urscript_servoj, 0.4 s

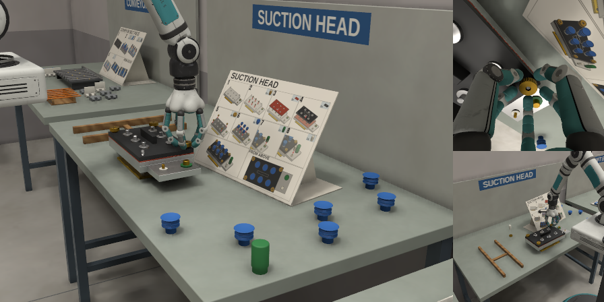R joints 6 41 112 0 27 91, 539 -52 99, 0 0 -100, -13 -99 0, 38, tips 0 -27 146, 26 -9 147, 16 22 147, -16 21 147, -26 -8 147. Torso joints 783. Base. Camera -116 -1279 526, 51 80 -31, 84 -54 0
servoj([0.1091, 0.7099, 1.9546, -0.0044, 0.4724, 1.5930])
rq_move(194)
set_thumb([0.000, -0.027, 0.146])
set_index([0.026, -0.009, 0.147])
set_middle([0.016, 0.022, 0.147])
set_ring([-0.016, 0.021, 0.147])
set_little([-0.026, -0.008, 0.147])
set_torso([0.783])
set_base([0.000, 0.000, 0.0000])

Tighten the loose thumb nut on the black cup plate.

servoj([0.1097, 0.7114, 1.9548, -0.0016, 0.4701, 0.7600])
rq_move(193)
set_thumb([0.000, -0.027, 0.147])
set_ring([-0.017, 0.022, 0.147])
set_little([-0.026, -0.009, 0.147])
